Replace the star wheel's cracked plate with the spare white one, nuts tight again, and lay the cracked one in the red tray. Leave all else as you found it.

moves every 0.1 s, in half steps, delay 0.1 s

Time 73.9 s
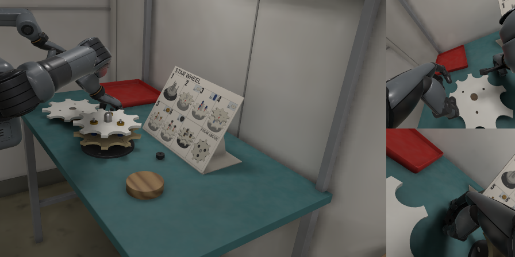C524 R425661620500600500588500548024t516526623i525566624m506567624r487542557e428571533 L368616634512599493448500415021t517479607i526428609m506456575r487460567e265566589

R500506500t502518495i499491497m500492497r500501499
R500504500t501506499i500497499m500497499r500500499 L501500501
Rt500499500i500501500m500501500r500499500
R500502500t500499500i500501500m500501500r500499501
R500500500t500499500i500502500m500502500
R500496500t500498500i500502500m500502500
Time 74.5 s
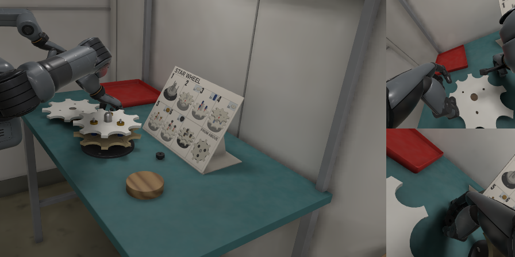C524 R425661620500600500588500548028t516524623i525568624m506569624r487542557e428571533 L368616634512599493448500415021t517479607i526428609m506456575r487460567e265566589

R501482499t500495500i501506500m500505500r500500501
R501468499t501495500i501506500m500506500r500499505
R501462499m500504500r500498506 L501500499
R500466497r500499506
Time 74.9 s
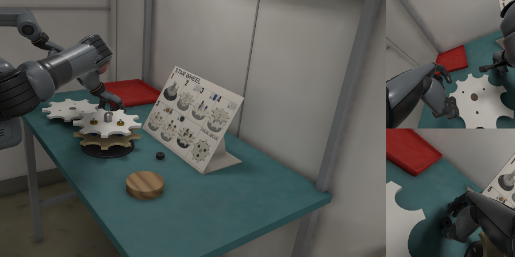C524 R425656620500600500588500548039t516519623i526574624m506574624r487541560e428568533 L368616634512599493448500415021t517479607i526428609m506456575r487460567e265566589

R500480500r500500504
Rr500500503
R500500500
hold
hold
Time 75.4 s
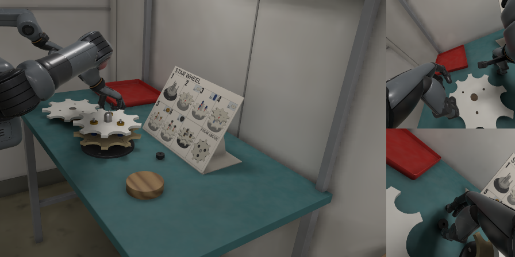C524 R425653620500600500588500548040t517518623i526575624m506575624r487540566e429566532 L368616634512599493448500415021t517479607i526428609m506456575r487460567e265566590

Rt500497501i500505501m500496499
Rt500488502i501514502m500481488
Rt500477501i502522501m500474472
Rt500474498i502521499m500476457
Rt501481497i502516497m500487468
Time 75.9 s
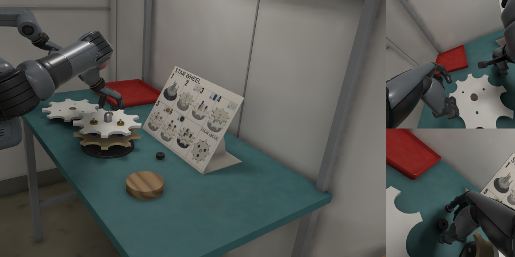C524 R425652620500600500588500548055t517501625i528594626m506551603r487540566e429566532 L368616634512599493448500415021t517479607i526428609m506456575r487460567e265566590

Rm500498483
Rt500496499m500499493
hold
hold
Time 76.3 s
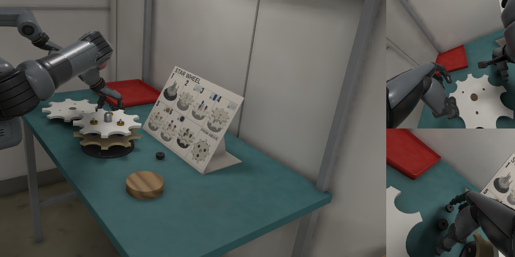C524 R425652620500600500588500548071t517487622i529605624m506544577r487540566e429566532 L368616634512599493448500415021t517479607i526428609m506456575r487460567e265566590

R500478500t500503501i499493501m500500499
R500452497t500508502i499487502
R507422484t500513501i499485498
R514402466501500501500t500511501i499487494 L501500496
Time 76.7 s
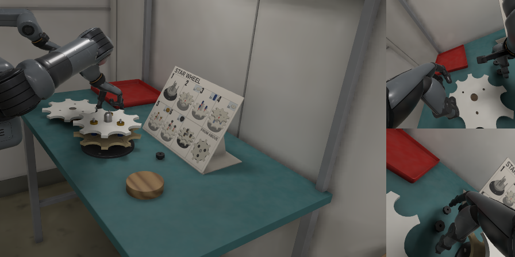C524 R425648620500600500588500548064t517490623i528598625m506544575r487540566e429563531 L369616634512599493448500415021t517479607i526428609m506456575r487460567e265566590

R527412434506500503500t500510497i499489488 L513502479500496500500
R540438401507498504500t500510492i499489487e560422407 L529506458500492500500
R550466383506498506500t500513485i499489491 L549512430499486499500
R553484374506498506500t500511487i500497496 L566516407499480499500
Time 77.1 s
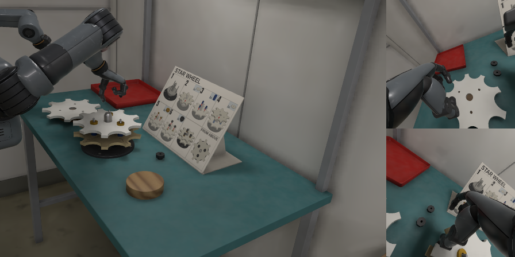C524 R431629604498600505587499549037t517508619i527578611m506544575r487540566e439547516 L373617628513599493452500412021t517479607i526428609m506456575r487460567e266565591

R553492374506498506500t500510492i500498499 L574520396499478499500
R555494373506498506500t500499501i500497499 L576520392499478499500e618450569
R552494373506498506500t500504500i499490497m500500498r500500499 L574520390499476499500e647442563
R549498376506498506500t500501498i500499499m500500499r500500501 L573522392500476497500e671444548
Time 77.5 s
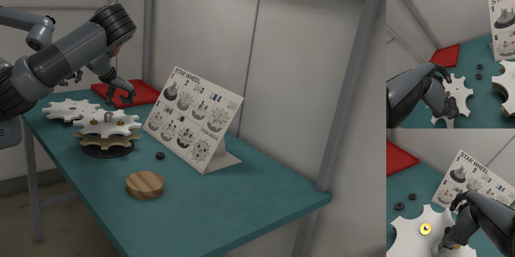C524 R443627577494599510586500551026t517516610i526573609m506544575r487540566e452539489 L389622606515599494467500406021t517479607i526428609m506456575r487460567e284556604

R546508382506498506500t501509496i500496499m500500499r500500499 L570532397500478497500e681460529
R542520394504498504500t501514495i499492497m500500497r500500497 L563542410499480499500e672478510
R526532429503498503500t500501500i500502501m500500501r500500501 L540548441499486499500
R512536469t499496501r500500502 L517544472499494499500
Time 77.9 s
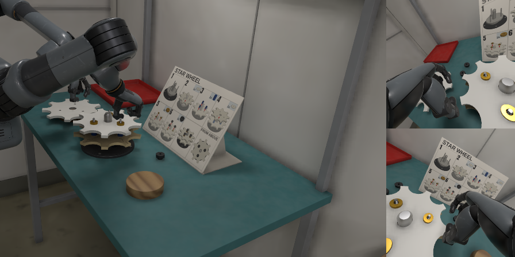C524 R453630553491598515585500552011t518527606i526565606m506544572r487540564e456543458 L404629585517599497482500402021t517479607i526428609m506456575r487460567e322548611

R500524494t499493502 L503526494
hold
hold
hold
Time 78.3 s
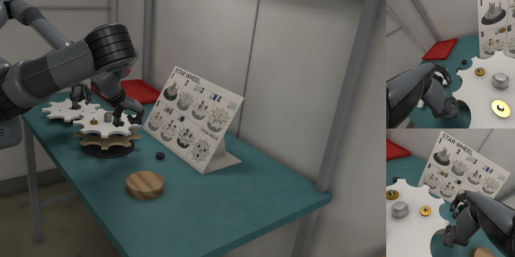C524 R453634551491598515585500553020t517521607i526572609m506544575r487540567e457545455 L405634584518598497484500401021t517479607i526428609m506456575r487460567e331549611

R503500497
R501500499 L501500499
R500500500
hold
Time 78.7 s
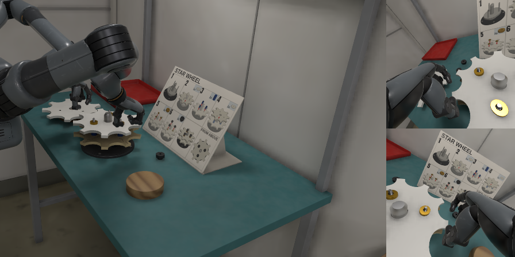C524 R453634551490598515585500552021t517521608i526572609m506544575r487540567e457545455 L405634583517598497484500401021t517479607i526428609m506456575r487460567e331549611

hold
hold
R497514500 L499514501
R496528501501500499500e506498517 L499530501
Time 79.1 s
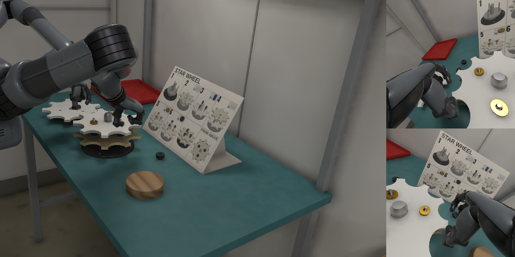C524 R453634551490598515585500552021t517521608i526572609m506544575r487540567e457545454 L405634583517598497484500401021t517479607i526428609m506456575r487460567e331549611

R497534503e506500523 L499536501500498500500
R499532501 L499534501
R499530499 L500528500
R499524499 L499524499
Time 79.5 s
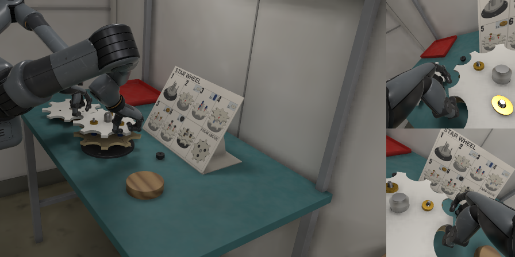C524 R453641551491598515585500552021t517521608i526572609m506544575r487540567e458546459 L405641584517598497485500401021t517479607i526428609m506456575r487460567e334552612

R499514499 L499514501
L499504501
hold
hold
hold
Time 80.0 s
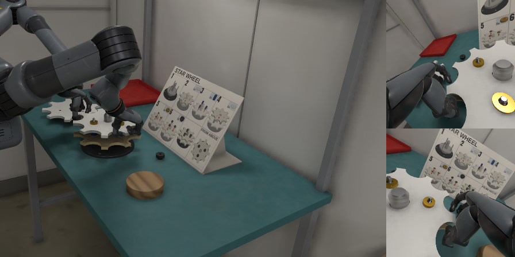C524 R452644551491598516585499552021t517521608i526572609m506544575r487540567e459547461 L404644584517598497485500401021t517479607i526428609m506456575r487460567e336554613

hold
Rt500505500i499495500 L501500499t500495500i499506500
Rt500511500i499489500 Lt500489500i499511500
Rt500511500i499488500 L500500500t500489500i499512500
Rt500508500i499490500 Lt500492500i499505500
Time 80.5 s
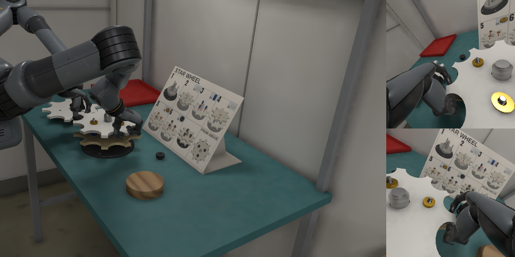C524 R452644551491598516585499552010t517528608i526565609m506544575r487540567e459547461 L405644584517598497485500401010t517473608i526436609m506456575r487460567e336554612

Rt501499499i500497498 Lt501501499i500503498
Rt501505496i499490494m500500498r500500498 Lt501495496i499511493m500500497r500500497
Rt503514492i499483489m500500497r500500497 Lt502486492i498518488
Rt503518491i499482488m500500497 Lt503483492i499519488m500500497r500500497
